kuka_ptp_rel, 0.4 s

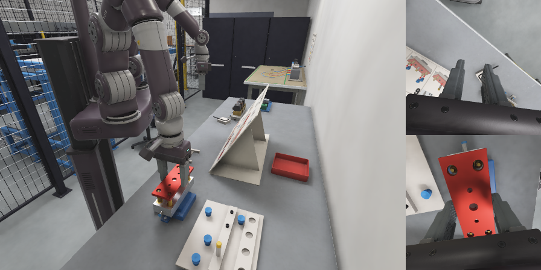R joints 52 11 31 120 1 17 -113, 232 -408 959, 0 0 -100, -87 50 0, 58. L joints -10 6 18 110 0 46 7, 386 133 1086, 0 0 -100, 5 100 0, 30. Torso joints 760. Base. Camera 247 -892 1353, 13 88 -47, 99 -14 0

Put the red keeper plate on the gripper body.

R: PTP_REL {A1 -0.07, A2 1.53, A3 0.93, A4 -0.82, A5 0.06, A6 -1.63, A7 0.01}
R: GRIP(47.8)
